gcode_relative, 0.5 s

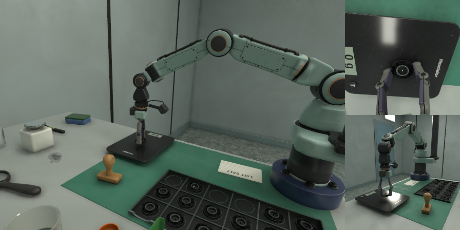R 513 58 48, 0 0 -100, -34 94 0, 38. Camera 142 593 338, 41 -86 -30, -89 -44 6

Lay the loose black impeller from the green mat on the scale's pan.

G91 G1 X0.1 Y0.1 Z-7.5 A0.0 B0.0 C0.0 S53.5
